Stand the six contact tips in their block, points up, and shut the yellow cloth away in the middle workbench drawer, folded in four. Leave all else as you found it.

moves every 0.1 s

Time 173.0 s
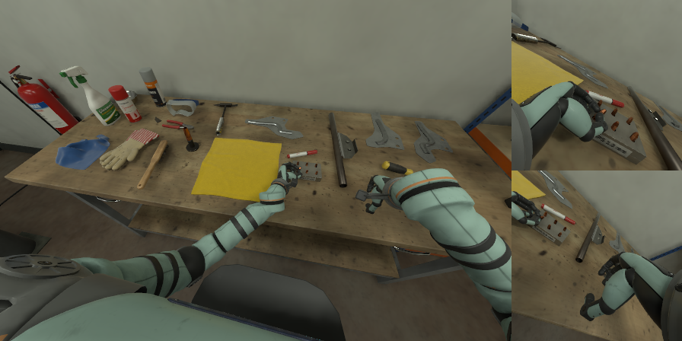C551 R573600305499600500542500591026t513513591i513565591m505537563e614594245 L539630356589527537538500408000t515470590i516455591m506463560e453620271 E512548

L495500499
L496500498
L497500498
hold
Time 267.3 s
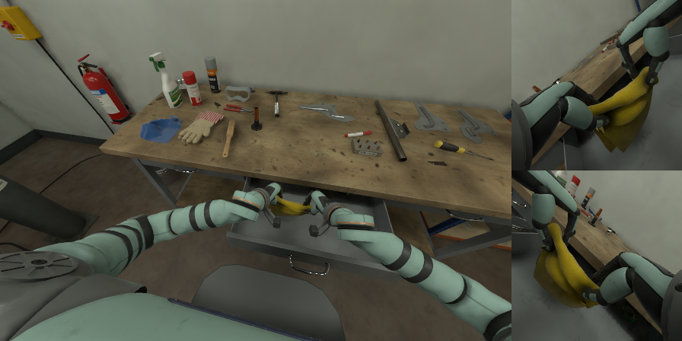C551 R542630316478595522497477597009t515522605i518542606m504543606e610601240 L515632326529595509456521413006t514472605i518454607m505453606e421610288 E512548

hold
hold
hold
hold
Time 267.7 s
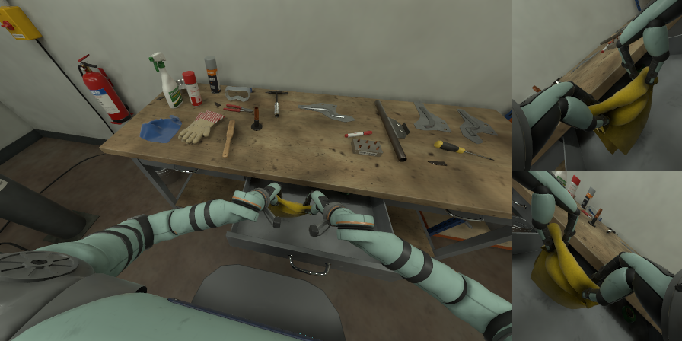C551 R542630316478595522497477597009t515522605i518542606m504543606e610601240 L515632326529595509456521413006t514472605i518454607m505453606e421610288 E512548

hold
hold
hold
hold
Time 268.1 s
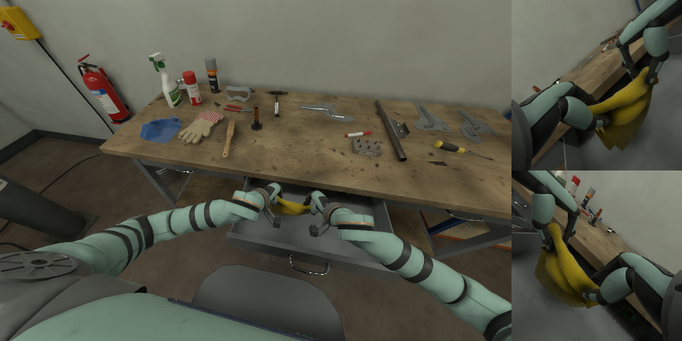C551 R542630316478595522497477597009t515522605i518542606m504543606e610601240 L515632326529595509456521413006t514472605i518454607m505453606e421610288 E512548

hold
hold
hold
hold
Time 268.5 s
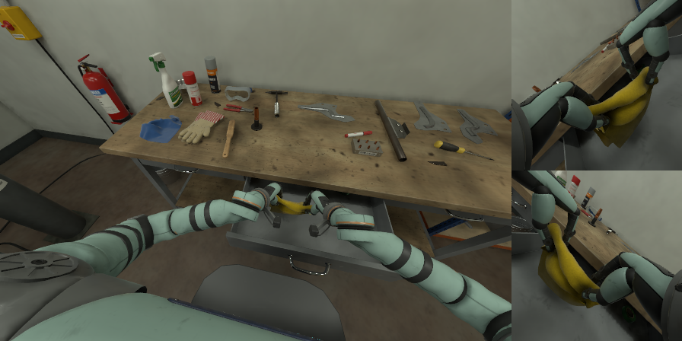C551 R542630316478595522497477597009t515522605i518542606m504543606e610601240 L515632326529595509456521413006t514472605i518454607m505453606e421610288 E512548

hold
hold
hold
hold
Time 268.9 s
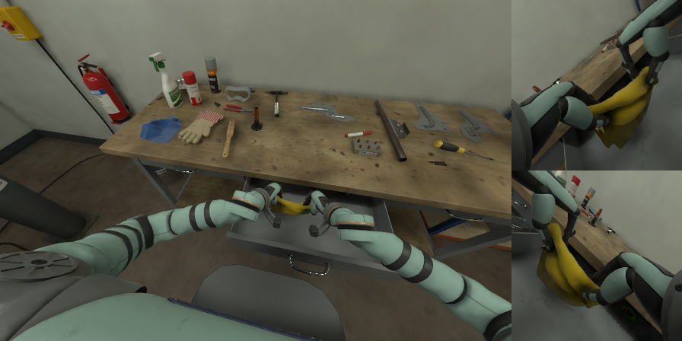C551 R542630316478595522497477597009t515522605i518542606m504543606e610601240 L515632326529595509456521413006t514472605i518454607m505453606e421610288 E512548

hold
hold
hold
hold
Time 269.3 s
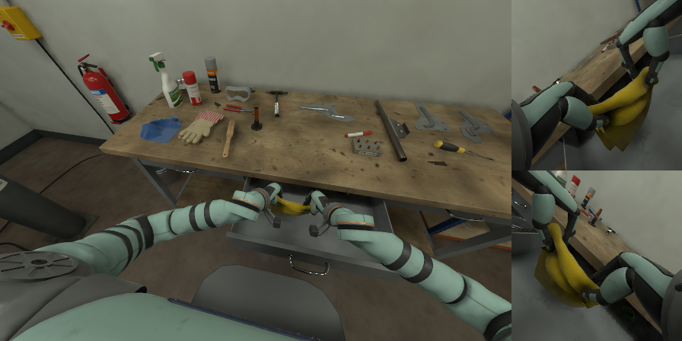C551 R542630316478595522497477597009t515522605i518542606m504543606e610601240 L515632326529595509456521413006t514472605i518454607m505453606e421610288 E512548

hold
hold
hold
hold
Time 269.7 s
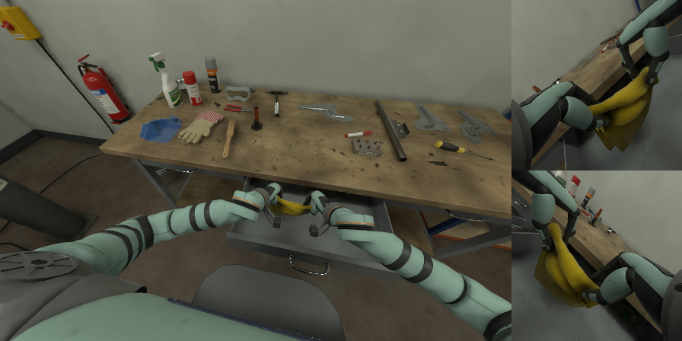C551 R542630316478595522497477597009t515522605i518542606m504543606e610601240 L515632326529595509456521413006t514472605i518454607m505453606e421610288 E512548

hold
R501499503502500500500 L499500504502500500500
R503500507503500499500 L501501508503500499500
R504500512504500498500 L502502512505500499500
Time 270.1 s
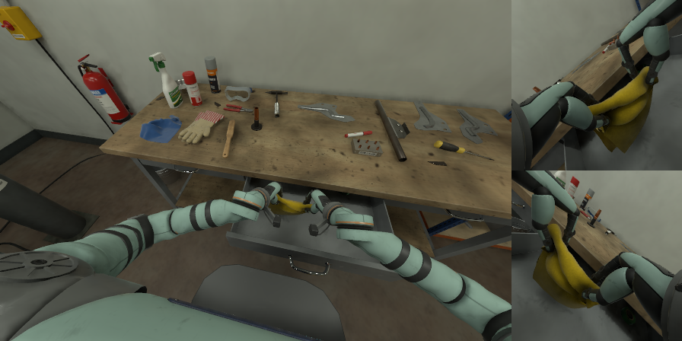C551 R542631317478595524497475597009t515522605i518542606m504543606e609601240 L515633328529595511456524413006t514472605i518454607m505453606e421610288 E512548

R504501516506500498500 L502502516506500499500
R505501517507500499500 L501502517506500499500
R505501517507500499500 L501502517507500499500
R505501517507500498500 L501502518507500499500
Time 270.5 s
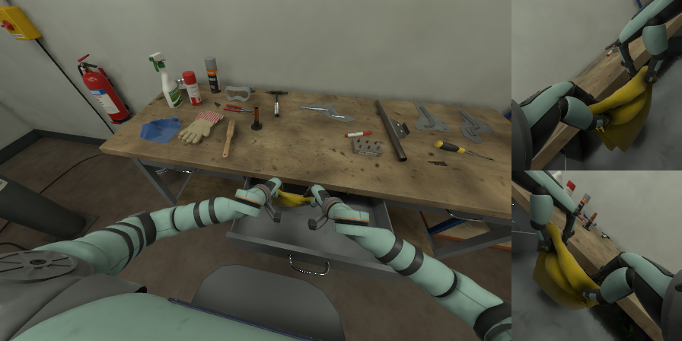C551 R544632325480592533496466594009t515522605i518543606m504544606e608602242 L517634335531593520456532416006t515472605i518453607m505453606e421609290 E512548

R505502517507500498500e497501505 L501502518507500499500e501495506
R504504516507500498500e495502504 L502504518508500498500e502496505
R503506515507500498500e493505502 L502506516507500498500i497523489
R503506512506500499500e494505501 L501505512506500499500m499511494
